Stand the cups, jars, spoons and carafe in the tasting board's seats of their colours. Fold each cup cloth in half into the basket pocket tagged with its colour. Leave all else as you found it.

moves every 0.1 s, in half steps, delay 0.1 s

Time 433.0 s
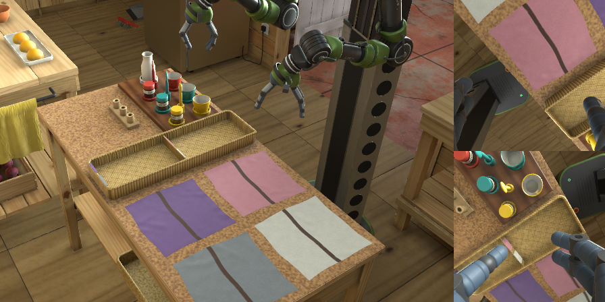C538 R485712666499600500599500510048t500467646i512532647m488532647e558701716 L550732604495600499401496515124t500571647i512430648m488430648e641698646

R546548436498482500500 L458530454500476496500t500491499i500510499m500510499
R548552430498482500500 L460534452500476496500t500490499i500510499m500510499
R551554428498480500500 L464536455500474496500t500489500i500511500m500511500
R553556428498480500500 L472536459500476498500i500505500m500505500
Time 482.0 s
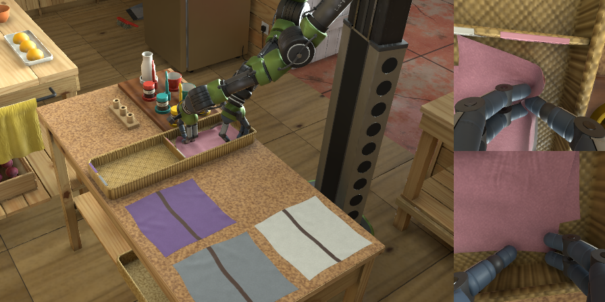C538 R518791640510599494583495556030t500477644i512524646m488524646e570703722 L474790639491599506443490582000t500504641i512493644m488493644e561689625

Rt500495501
Rt500501500i500498500m500498500
Rt500506499i500494499m500494499
Rt500511497i500490498m500490498
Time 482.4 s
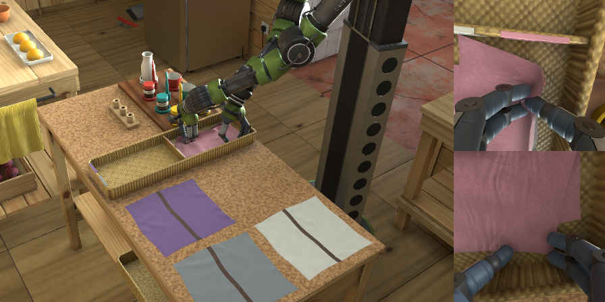C538 R518791640510599494583495556037t500474645i512527647m488528647e570703722 L474789639491599506443490582000t500504641i512493644m488493644e561689625

Rt500512496i500490497m500490497
Rt500514495i500488497m500488497
Rt500508499i500493499m500493499
Rt500507499i500493499m500493499
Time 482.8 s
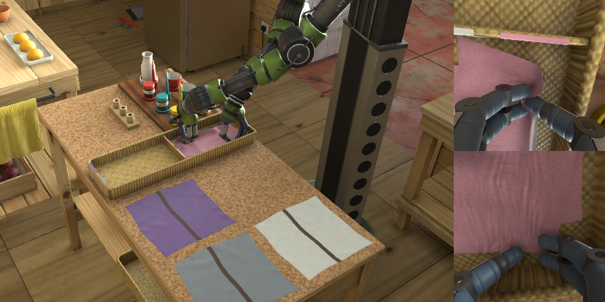C538 R518791640510599494583495556013t500486641i512516644m488517644e570703722 L474790639491599506443490582000t500504641i512493644m488493644e561689625

Rt500489505i500507503m500507503
hold
hold
Rt500494502
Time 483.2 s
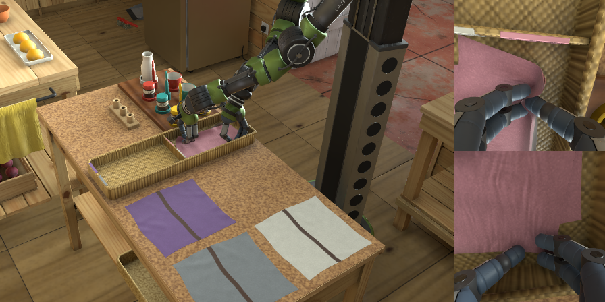C538 R518791640510599494583495556016t500484644i512517645m488517645e570703722 L474790639491599506443490582000t500504641i512493644m488493644e561689625

R502500502t500495502
hold
Rt500495501
hold
Rt500502500i500498500m500498500
Rt500510497i500493498m500493498
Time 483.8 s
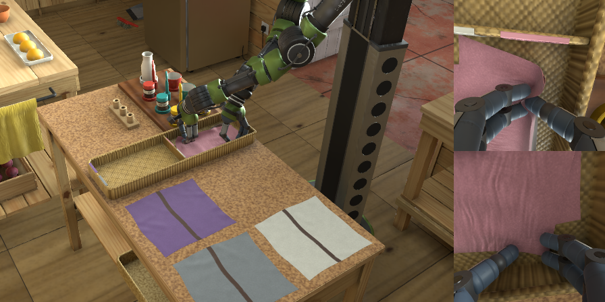C538 R518791640510599494583495556024t500479645i512520646m488520646e570703722 L474789639491599506443490582000t500504641i512493644m488493644e561689625

Rt500518494i500487496m500487496
Rt500519492i500486495m500486495
R502498500t500510496i500492497m500492497
Rt500489505i500506503m500506503
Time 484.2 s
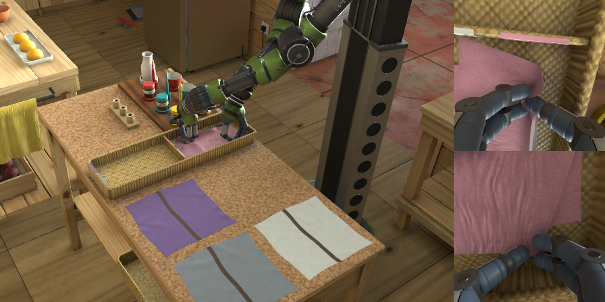C538 R518791641510599494583495556000t500494640i512509643m488510643e570703722 L474790639491599506443490582000t500504641i512493644m488493644e561689625

Rt500486507
Rt500491505i500506503m500506503
Rt500504499i500498500m500498500
Rt500501500i500499500m500499500
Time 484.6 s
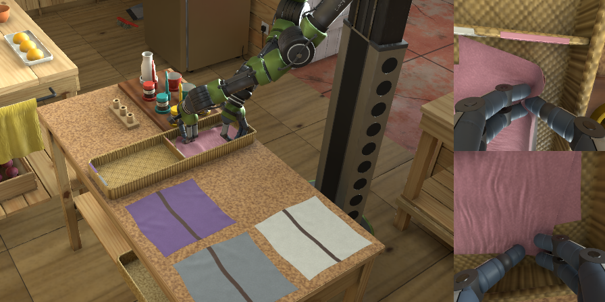C538 R518791640510599494583495556011t500486645i512514646m488514646e570703722 L474790639491599506443490582000t500504641i512493644m488493644e561689625

Rt500508497i500494498m500494498
R502498500t500497502i500501501m500501501
Rt500504499i500497499m500497499
Rt500510495i500492497m500492497
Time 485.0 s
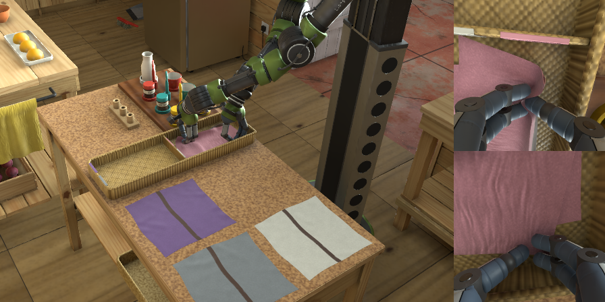C538 R518791641510599494583495556002t500491643i512510645m488511645e570703722 L474790639491599506443490582000t500504641i512493644m488493644e561689625

Rt500517491i500486494m500486494 L502498500
hold
Rt500493505i500504503m500504503
Rt500494506i500502504m500503504
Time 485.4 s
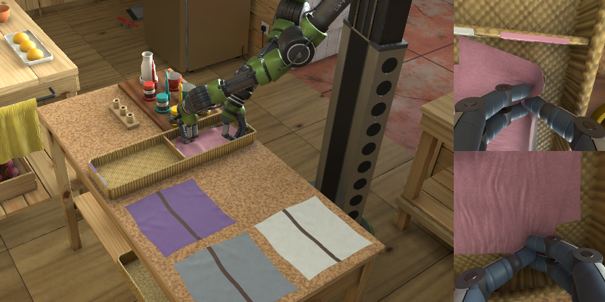C538 R518791641510599494583495556000t500499640i512505643m488505643e570703722 L474790639491599506443490582000t500504641i512493644m488493644e561689625

Rm500502503
Rt500501502i500498501m500498501
Rt500504500i500496500m500496500
Rt500505500i500495500m500496500
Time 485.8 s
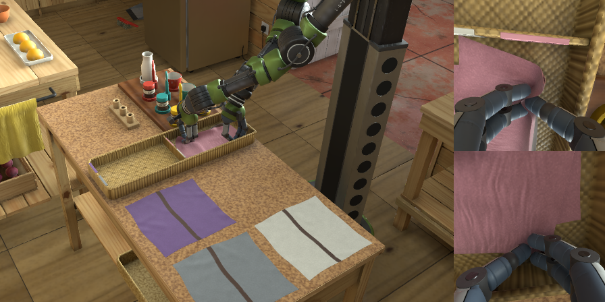C538 R518791640510599494583495556000t500493645i512506646m488507646e570703722 L474790639491599506443490582000t500504641i512493644m488493644e561689625

Rt500504500m500495500
Ri500495500m500495500
Rt500507497i500495498m500495498
Rt500516492i500488494m500488494
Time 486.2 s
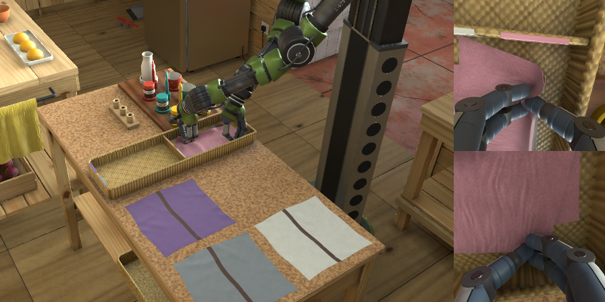C538 R518791640510599494583495556000t500495647i512504647m488504648e570703722 L474789639491599506443490582000t500504641i512493644m488493644e561689625

Rt500523486i500482490m500483490
Rm500483491
hold
hold
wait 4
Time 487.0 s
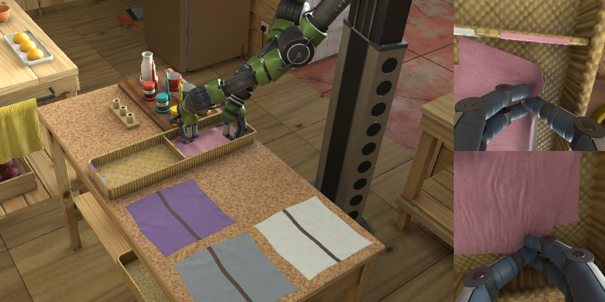C538 R518791641510599494583495556000t500499644i512502646m488502646e570703722 L474790639491599506443490582000t500504641i512493644m488493644e561689625

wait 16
R500498500i500484492
R498496498t500516491i500487494m500487494
R496494496t500501497i500499498m500500498
R496492496t500495500i500502500m500502500
R496494496t500485501i500512500m500512500
R496498498t500494502i500505501m500505501
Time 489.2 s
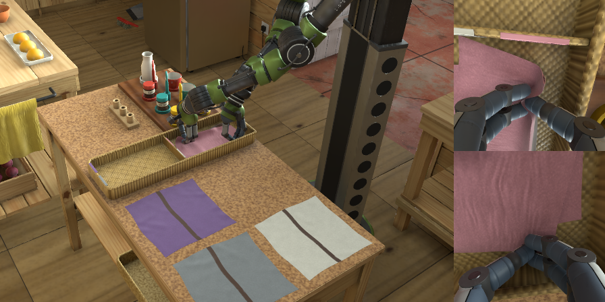C538 R518790640510599494583495556000t500496644i512504646m488504646e570703722 L474790638491599506443490582000t500504641i512493644m488493644e561689625

R498500498t500488501i500512501m500512501
R498502498t500485500i500516500m500516500
R500502498t500482500i500518500m500518500
R500504500m500513500
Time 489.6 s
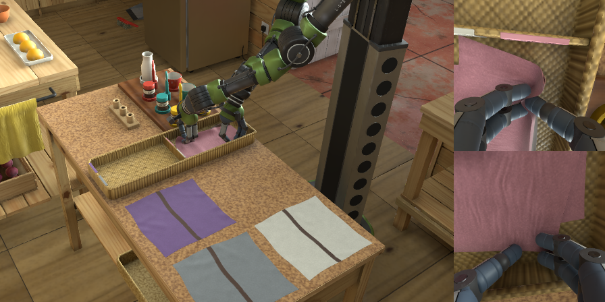C538 R517790639510599494583495556022t500480646i512519647m488519647e569703721 L474790639491599506443490582000t500504641i512493644m488493644e561689625

R502506500
R502508500
R502510502
R504510502t500497500
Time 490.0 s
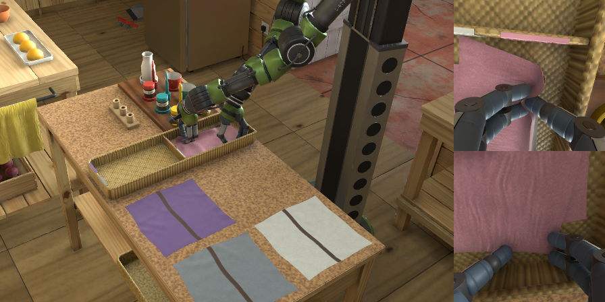C538 R517791639510599494583495556038t500473645i512528647m488528647e569703721 L474789639491599506443490582000t500504641i512493644m488493644e561689625

hold
Rt500495501
hold
Rt500495502
Rt500494502
hold
Rt500499501i500497500m500497500
Rt500506499i500494499m500494499
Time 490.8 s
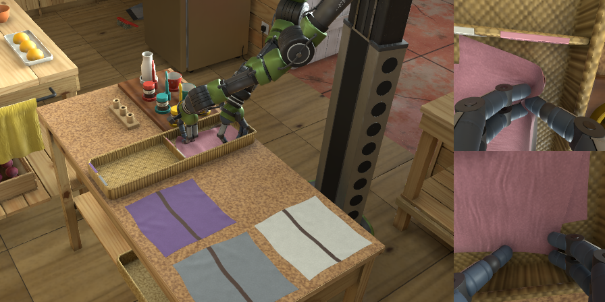C538 R517791639509599494583496556039t500472645i512528647m488528647e569703721 L474789639491599506443490582000t500504641i512493644m488493644e561688625

R502508502t500514496i500488497m500488497
Rt500521493i500483495m500483495
Rt500519494i500486496m500486496
Rt500512496i500489498m500489497
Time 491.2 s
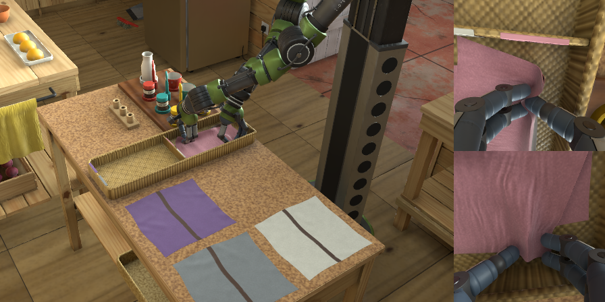C538 R517792639509599494583495556016t500484642i512518644m488518644e569703720 L473790638491599506443490582000t500504641i512493644m488493644e561689625

Rt500502501i500496501m500496500
Rt500495505i500502503m500502503
Rt500490506i500507504m500507504
Ri500506503m500506503
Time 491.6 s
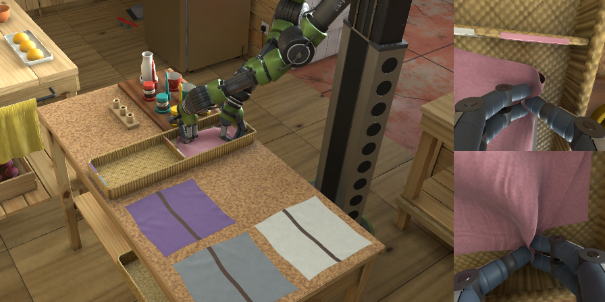C538 R517792639510599494583495556000t500493640i512509643m488509643e569703720 L474789639491599506443490582000t500504641i512493644m488493644e561689625

Rm500503502
R504502502t500496502
Ri500503502
Rt500499501i500500501m500498499
Rt500505498i500496499m500494497
R502502502t500512495i500490497m500488496
